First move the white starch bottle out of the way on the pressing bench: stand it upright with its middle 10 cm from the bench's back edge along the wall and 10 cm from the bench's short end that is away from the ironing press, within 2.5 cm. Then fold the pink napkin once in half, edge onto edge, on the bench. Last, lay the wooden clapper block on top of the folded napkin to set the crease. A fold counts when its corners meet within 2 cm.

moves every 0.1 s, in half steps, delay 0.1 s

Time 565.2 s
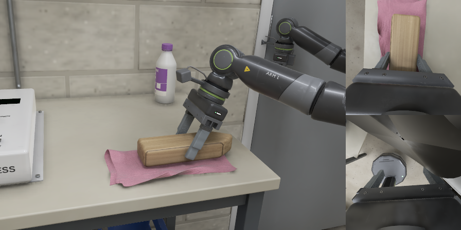C521 R604589572500600500544500590110e664560539 L512588429461591486467500594070e594548397

L504462501
L503468500
L502480501
hold
hold
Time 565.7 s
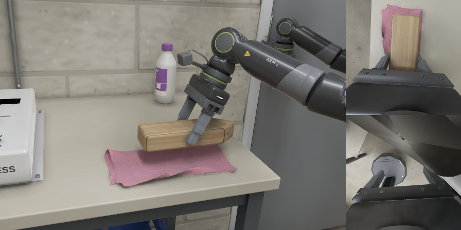C521 R604589572500600500544500590110e664560539 L512581429461591486467500594070e591545394

hold
L490500513499502502500
L475506523
L467510530500502500500
L467514530500502500500
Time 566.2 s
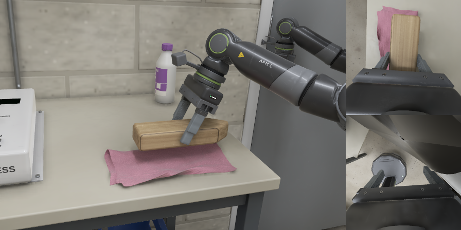C521 R604589572500600500544500590110e664560539 L507582432460591486468501595070e589547398

L480518520
L494520508
L500518503
L504516501
L504514501
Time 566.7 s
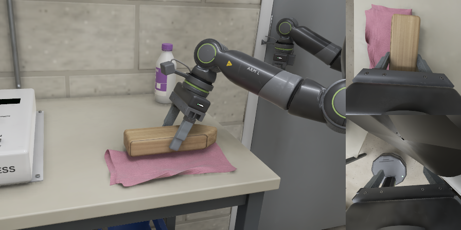C521 R604589572500600500544500590110e664560539 L503588435460591486469500595070e587550406

L502512501500502500518
L502508501
hold
hold
hold
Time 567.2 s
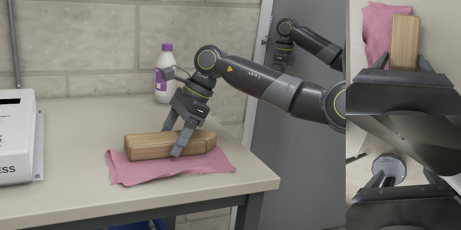C521 R604589572500600500544500590110e664560539 L503591436460591487469500595088e588551407

hold
L503494500
L503478500
L503458500
L502440501
L502430501
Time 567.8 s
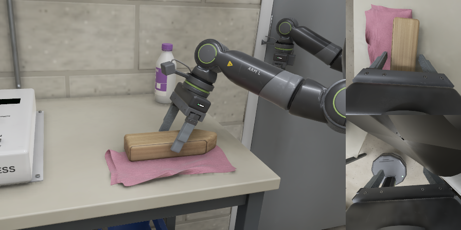C521 R604589572500600500544500590110e664560539 L503586435460591487469500595088e587550405

L502440501
L502458501
L502478501
hold
hold
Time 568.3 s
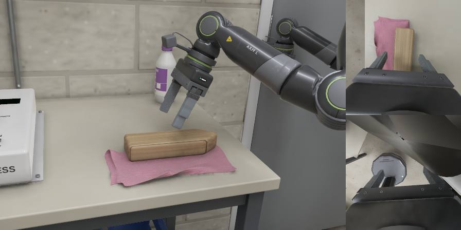C521 R604589572500600500544500590110e664560539 L503573435460591487469500595088e581546401

L497500490498512499464
L492502481496526495500
L487504475494534491500
L487504475494536491500
L488502473494534491500
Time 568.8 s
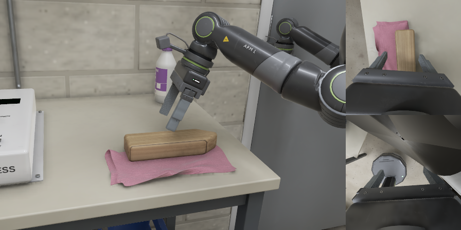C521 R604589572500600500544500590110e664560539 L501574432462592491486504599083e579541395

L489502474494534491500
L489502474494536491500
L488502473494536491500
L488502473496534492500
L487502475495534494500
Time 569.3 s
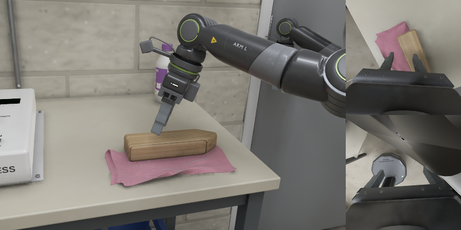C521 R604589572500600500544500590110e664560539 L497576424469595498520509598052e575533386

L489504474493536492500
L489502474494536491500
L489502474494534491500
L488502473494534491500
L489502472494536491500
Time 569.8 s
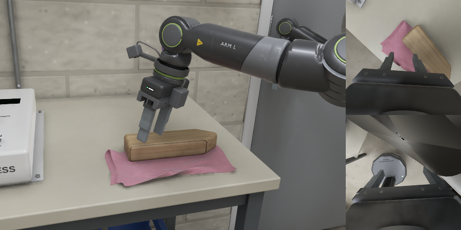C521 R604589572500600500544500590110e664560539 L493577417477597503552510585052e571527382

L489502472493536492500
L489502474495536494500
L489502474494536491500
L489502472494534491500
L489502472494534491500
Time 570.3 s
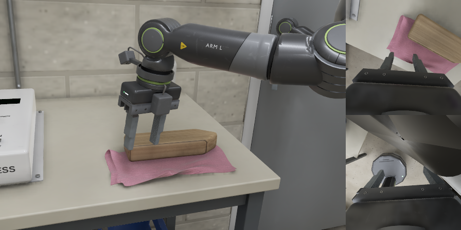C521 R604589572500600500544500590110e665560539 L489578409487599504578508562052e566524383

L489502472493536492500
L489504472493536492500
L489510472494536491500
L489516474496534492500
L493530482496522495500
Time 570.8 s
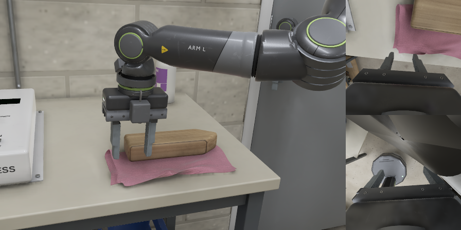C521 R604589572500600500544500590110e665560539 L486580401497600502595502531052e559522387

L499542492497512498500
L501544498
L503534500
L502518501
L502504501
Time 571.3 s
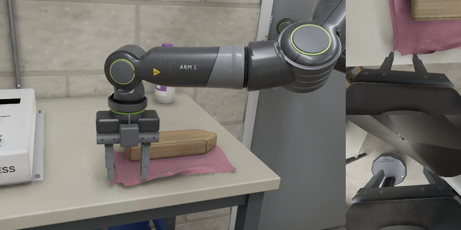C521 R604589572500600500544500590110e665560539 L484591398500600500598500520052e557526393

hold
hold
hold
L504502501
L503508502
L503510502
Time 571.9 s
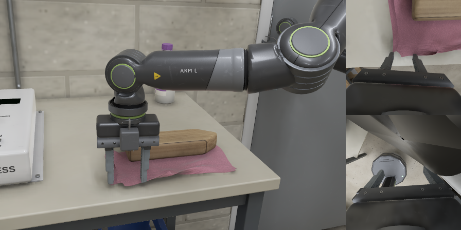C521 R604589572500600500544500590110e665560539 L484593398500600500598500520052e557526393

L502508501
L502504501
L503502500
L503502500
hold
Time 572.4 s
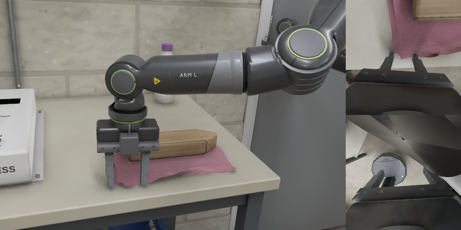C521 R604589572500600500544500590110e665560539 L484595398500600500598500520052e557527394

hold
L503500500499498502495
hold
L503500500500500500500
hold
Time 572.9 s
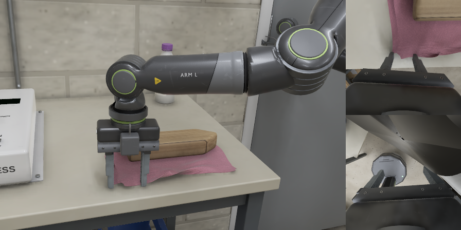C521 R604589572500600500544500590110e664560539 L484595398499600500598500521051e557527394

hold
hold
L503500500499500502496
hold
L500500500500500500496
L498500499
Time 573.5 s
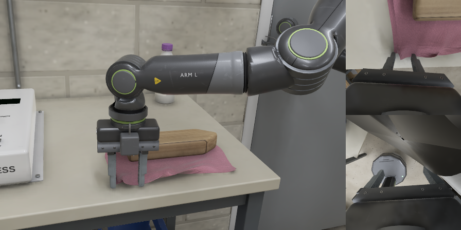C521 R604589572500600500544500590110e664560539 L484595398499600500598501521043e557527394

L498500499500500500495
L498500499
L498500499499502502500
L498500499
hold
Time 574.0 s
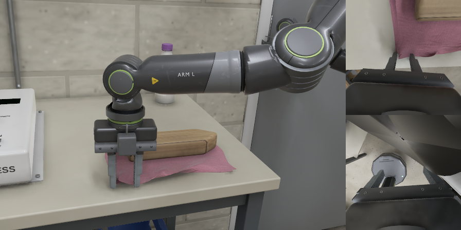C521 R604589572500600500544500590110e664560539 L483595398500600500598500520035e556527395

hold
L501500498
hold
hold
L503500500500500500497
L503500500500500500508
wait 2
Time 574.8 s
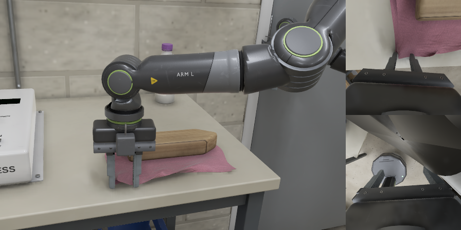C521 R604589572500600500544500590110e664560539 L483595398500600500598500520033e555527396

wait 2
L503500500499500502497
L504500501
L507500500500500500504
L510500500
L510500500
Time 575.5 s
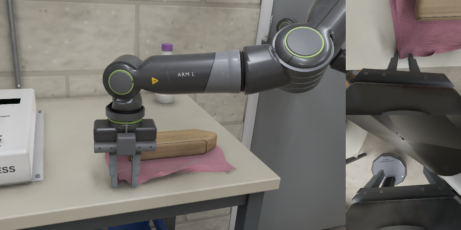C521 R604589572500600500544500590110e664560539 L483595398500600500598500519027e556527395

L510500500
L509500502
L507500500
hold
hold
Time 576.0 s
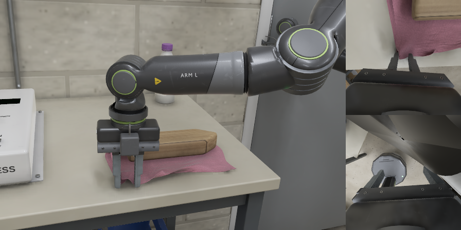C521 R604589572500600500544500590110e665560539 L484595398500600500598500519027e557527394

L504498501
L504494501
L503492500
L501490498499500502513
L501484496
L503476490
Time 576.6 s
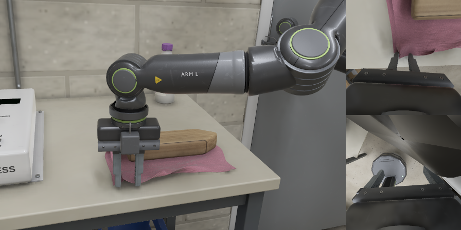C521 R604589572500600500544500590110e665560539 L485594398499600500598501519027e557527393

L504462488
L505452486
L504452488
L504460491
L504478498
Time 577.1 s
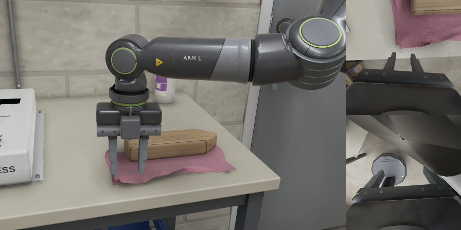C521 R604589572500600500544500590110e665560539 L485584395499600500598501519040e558522388

hold
L503498502
hold
L506498502500500500474
L524498508501502498500
L548500516
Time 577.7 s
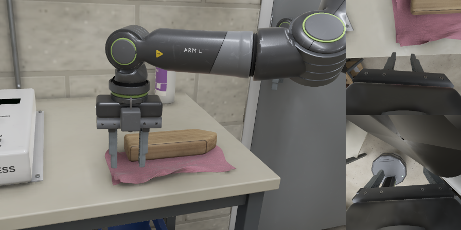C521 R604589572500600500544500590110e665560539 L485581394499600500598501519040e558521386

L571500526500504497500
L587500534500506497500
L596500535500506497500
L599502538501504496500
L599504538502504497500
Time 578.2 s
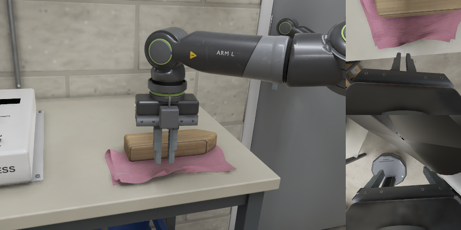C521 R604589572500600500544500590110e665560539 L504582402501600500599499515014e572522377

L599504538502506497500
L599502538501506496500
L595506537501504496500
L577520531501504496500
L557532524
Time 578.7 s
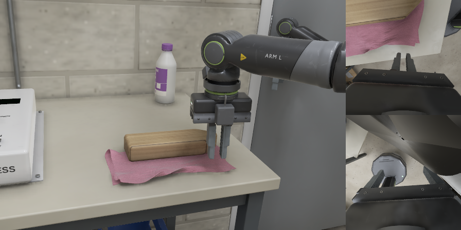C521 R604589572500600500544500590110e664560539 L531584412504600500599496511014e589522371

L532538511
L512534504
L503520502
hold
hold
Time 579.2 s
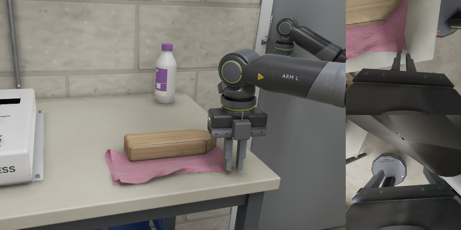C521 R604589572500600500544500590110e664560539 L539592415506600500599494510014e596530375

hold
L502502501
L502508504
L502510504
L502508501
L506504502
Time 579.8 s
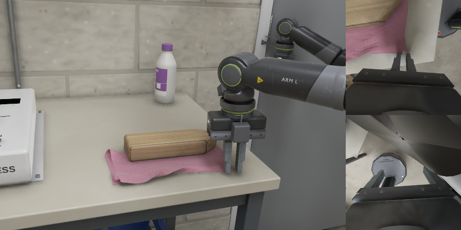C521 R604589572500600500544500590110e664560539 L539594416506600501599494510014e597532377

L509500504
L512500504
L512500504
L514500505
L514500505
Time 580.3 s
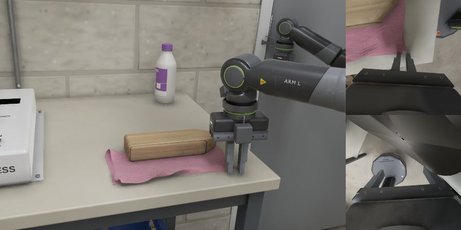C521 R604589572500600500544500590110e664560539 L540594417506600501599494510014e599533377

hold
hold
hold
L503496500
L503494500
L503490500
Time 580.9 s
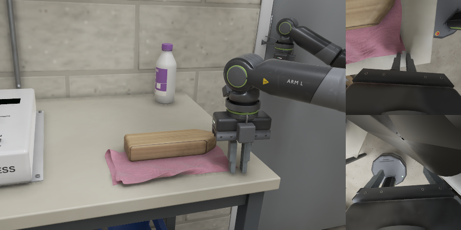C521 R604589572500600500544500590110e664560539 L542594417506600501599494510014e600533377

L502482501
L502466501500502503500
L500452503500500507540
L495446504501490508540
L488448509503480510540
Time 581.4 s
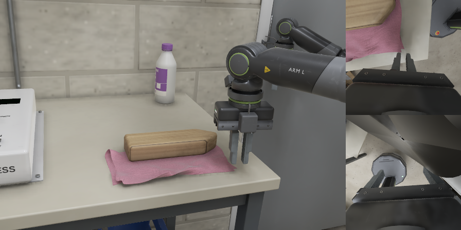C521 R604589572500600500544500590110e664560539 L541587417503600500600497509014e598528373

L482464514503472510540
L478480516506468509540
L475488513506466509540
L475492513506466509540
L476494515506466509536
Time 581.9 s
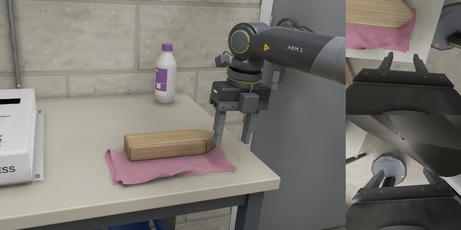C521 R604589572500600500544500590110e664560539 L536579420494600503594504535064e593522369

L478496513504466508500
L476496515505466506500
L476494515507466508500
L478494513506466509500
L478494513504468508500
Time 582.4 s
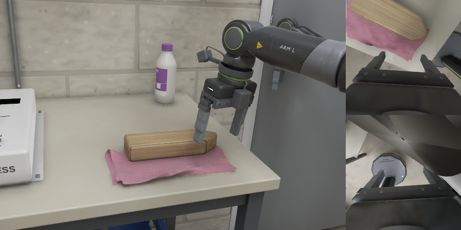C521 R604589572500600500544500590110e664560539 L528578424485599505576508564100e591526373

L476494515504468508500
L476494515506466509500
L478494513506466509500
L478496513504466508500
L476494512504466508500
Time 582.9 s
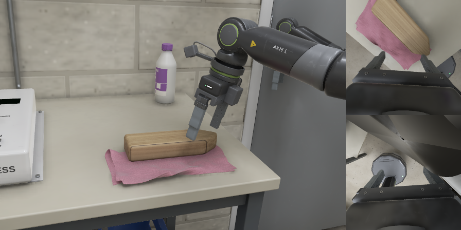C521 R604589572500600500544500590110e664560539 L521577428476597504551510585100e589531378

L476494512506466509500
L478494513506466509500
L479494511504468508500
L478494513504468508500
L478494513506466509500
